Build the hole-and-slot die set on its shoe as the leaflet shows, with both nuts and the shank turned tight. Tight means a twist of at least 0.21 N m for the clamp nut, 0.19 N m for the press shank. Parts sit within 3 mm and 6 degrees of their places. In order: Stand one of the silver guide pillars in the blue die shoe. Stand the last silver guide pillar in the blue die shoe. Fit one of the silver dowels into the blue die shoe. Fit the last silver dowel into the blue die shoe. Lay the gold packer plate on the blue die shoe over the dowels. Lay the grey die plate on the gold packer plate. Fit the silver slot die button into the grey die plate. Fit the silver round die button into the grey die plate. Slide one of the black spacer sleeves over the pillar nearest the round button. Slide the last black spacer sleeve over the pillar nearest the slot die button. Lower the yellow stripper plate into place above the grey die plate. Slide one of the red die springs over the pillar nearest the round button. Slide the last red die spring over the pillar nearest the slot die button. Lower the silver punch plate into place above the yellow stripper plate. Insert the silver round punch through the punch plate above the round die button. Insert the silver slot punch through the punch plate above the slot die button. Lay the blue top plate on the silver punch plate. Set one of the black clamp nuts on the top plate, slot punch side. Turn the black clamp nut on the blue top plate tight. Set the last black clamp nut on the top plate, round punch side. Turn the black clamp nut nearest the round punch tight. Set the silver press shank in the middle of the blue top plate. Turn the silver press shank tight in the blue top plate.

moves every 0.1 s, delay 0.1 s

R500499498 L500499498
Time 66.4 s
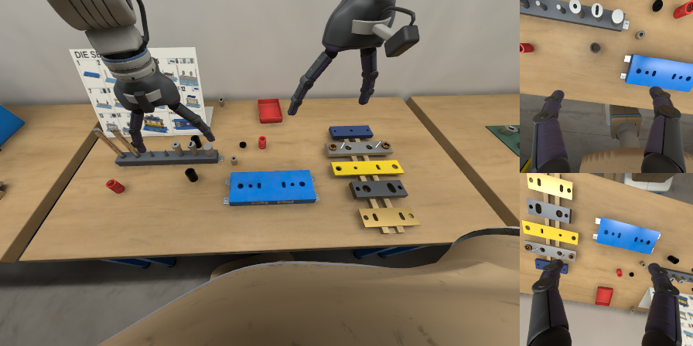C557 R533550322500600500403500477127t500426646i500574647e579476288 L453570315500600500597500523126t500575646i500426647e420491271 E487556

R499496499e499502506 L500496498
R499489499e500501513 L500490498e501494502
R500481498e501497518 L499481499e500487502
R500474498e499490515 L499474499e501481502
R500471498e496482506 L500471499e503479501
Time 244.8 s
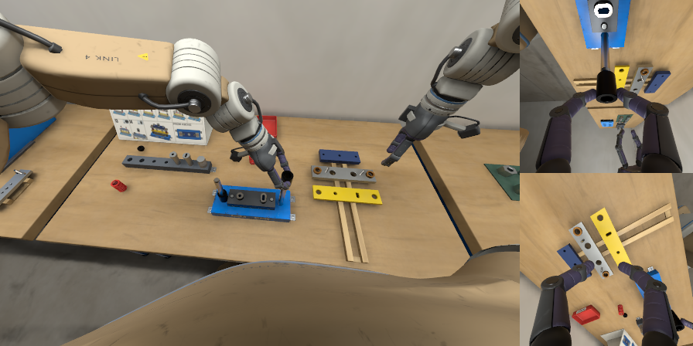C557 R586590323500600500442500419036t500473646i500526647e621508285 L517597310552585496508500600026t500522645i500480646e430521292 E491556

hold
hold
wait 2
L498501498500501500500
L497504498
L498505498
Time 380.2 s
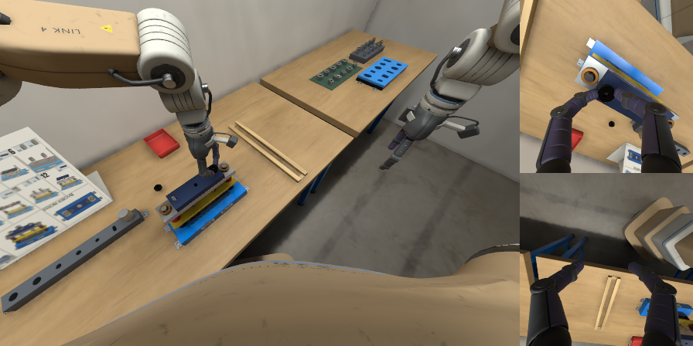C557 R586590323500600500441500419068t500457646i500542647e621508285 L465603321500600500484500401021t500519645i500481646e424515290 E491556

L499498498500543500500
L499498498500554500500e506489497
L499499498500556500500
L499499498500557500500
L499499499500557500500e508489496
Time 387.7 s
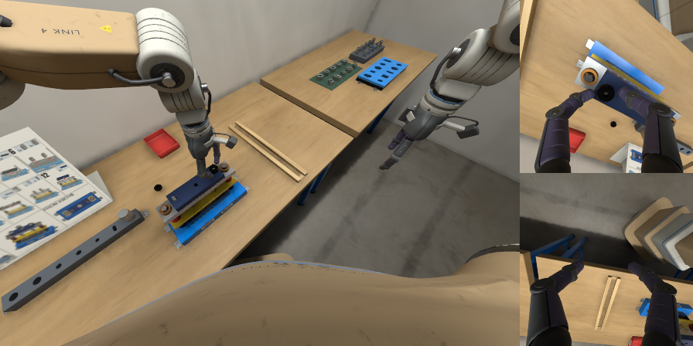C557 R586590323500600500441500419068t500457646i500542647e621508285 L465603321500600500481500402033t500526646i500476647e423516290 E491556

Lt500495500i500501499
Lt500497500i500503499
Lt500495498i500513496
Lt500489495i500522492
Lt500485493i500528488
Li500526489
hold
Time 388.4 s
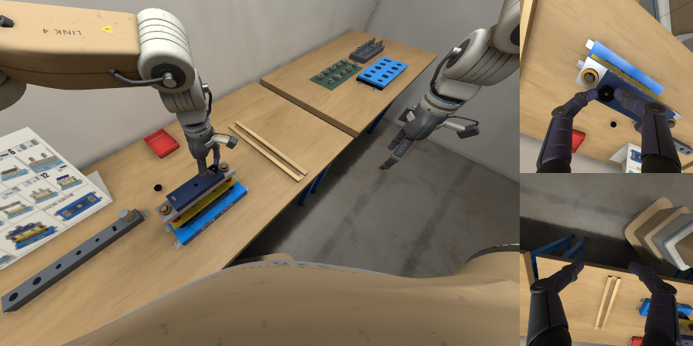C557 R586590323500600500441500419068t500457646i500542647e621508285 L466603320500600500481500402021t500519645i500481647e424516290 E491556

L499498498500512500500
L499498498500533500500
L499498498500550500500e506489497
L499498498500555500500
L499498498500556500500
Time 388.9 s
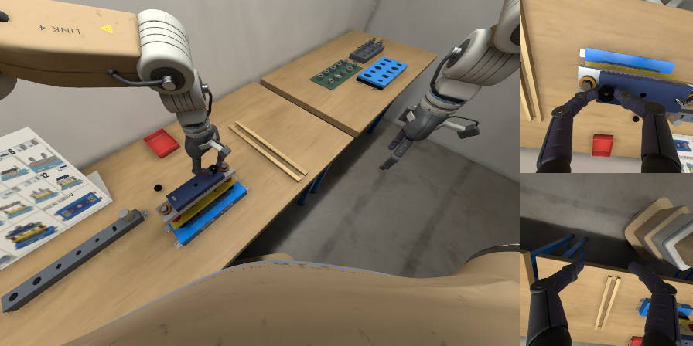C557 R586590323500600500441500419068t500457646i500542647e621508285 L466603320500600500436500423021t500519645i500482647e424514290 E491556

L499498498500557500500
L499499498500556500500e508488496
L499498498500556500500
L499498498500556500500
L499499498500556500500
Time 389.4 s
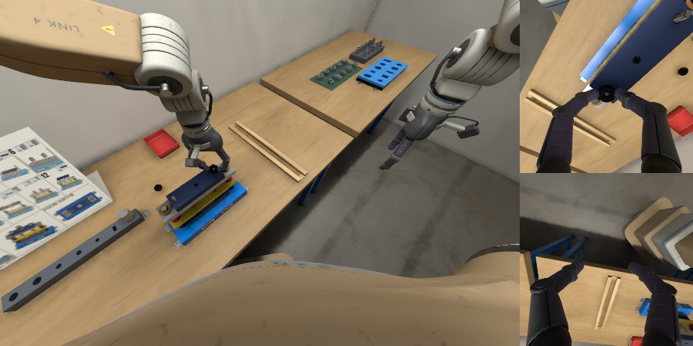C557 R586590323500600500441500419068t500457646i500542647e621508285 L466603320500600500401500512021t500520645i500482647e427508288 E491556

L500498499500557500500
L500498499500556500500
L500498499500555500500
L500498498500556499500e503498499
L500499498500557499500e500502501
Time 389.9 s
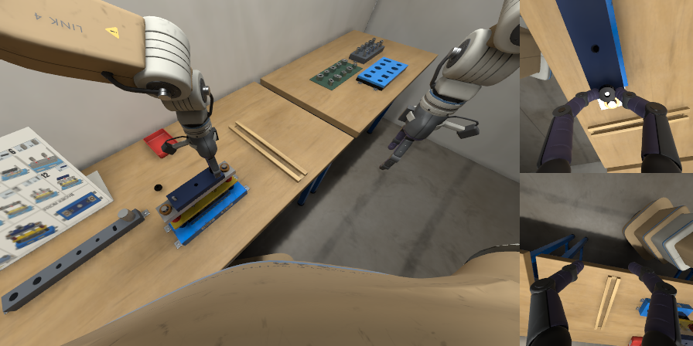C557 R586590323500600500441500419068t500457646i500542647e622508285 L466603320499600499458500591021t500520645i500483647e431503286 E491556

L500499499501556499500e500502501
L500498498501557500500e501502501
L501498498500557500500
L501499498500556500500e502502501
L501499498500557499500e500503502
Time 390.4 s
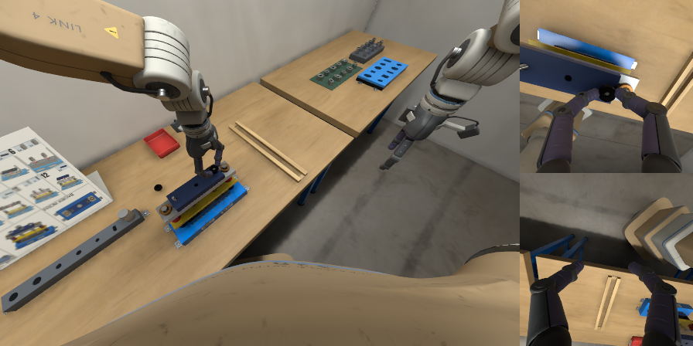C557 R586590323500600500441500419068t500457646i500542647e622508285 L465603320499600500554501584021t500520645i500483647e431503286 E491556

L500499498500556499500
L500499498500556500500e501501500
L501498498500557500500e500505502
L501498497500556499500
L500499497500556499500e500501501
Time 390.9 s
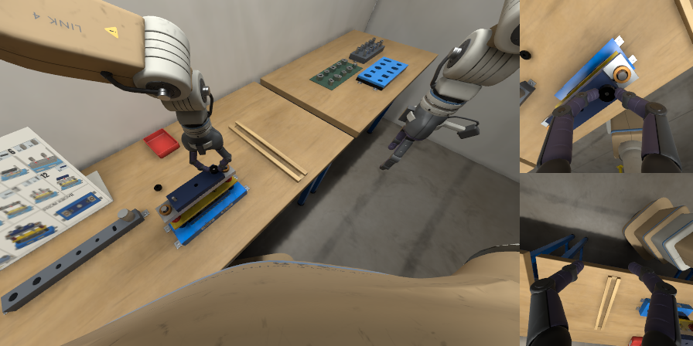C557 R586590323500600500441500419068t500457646i500542647e622508285 L466603320499600500600501500021t500520645i500482647e431503286 E491556

L500499497500557500500e501502501
L500499497500556500500
L500499497500556500500e505497498
L499498497500544500500
L499499497499523500500
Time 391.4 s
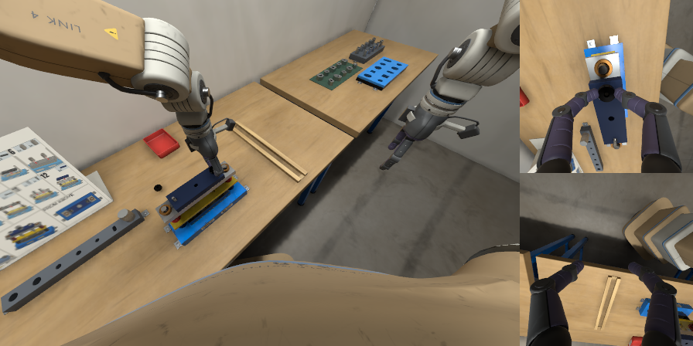C557 R586590323500600500441500419068t500457646i500542647e622508285 L466603320500600501554501416021t500519645i500482647e432502285 E491556

L499499497
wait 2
Lt500492497i500513495
L500499497t500499500i500501500
Lt500502500i500498500
Lt500505500i500497500
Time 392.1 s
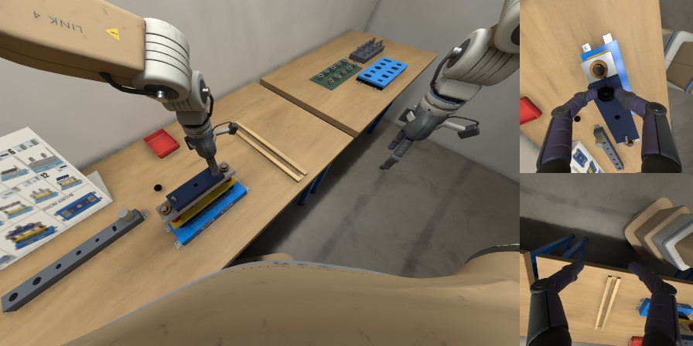C557 R586590323500600500441500419068t500457646i500542647e621508285 L466603320500600500544500410024t500520645i500480647e432501285 E491556

Lt500508500i500494499
L499499499t500505500i500494499
Li500496499
Lt500500501i500499500
L499499499500488500500
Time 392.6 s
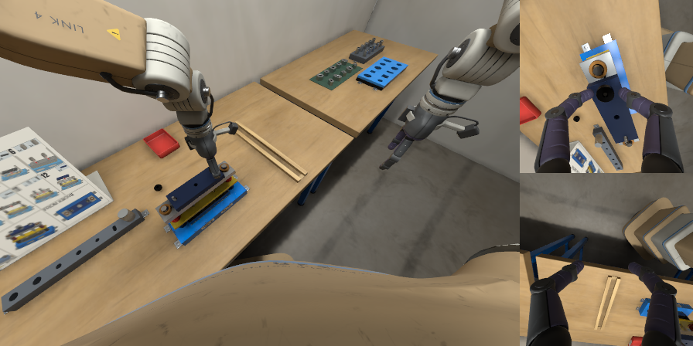C557 R586590323500600500441500419068t500457646i500542647e621508285 L466603320500600500544500410037t500527645i500473646e432501285 E491556

L499499499501466500500
L499499498501450500500
L499498498500444500500
L499498498500444499500
L499499499500444500500
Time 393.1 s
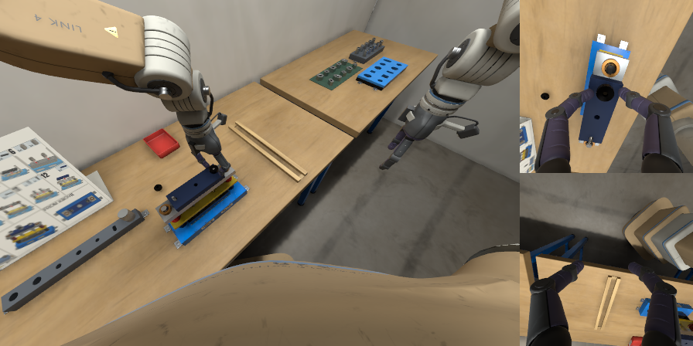C557 R586590323500600500441500419068t500457646i500542647e621508285 L466603320500600500592500461037t500527646i500473647e430505287 E491556

L499499499500443500500
L499499498500443500500
L499499498500444500500
L499499499500444501500
L499499499500444501500
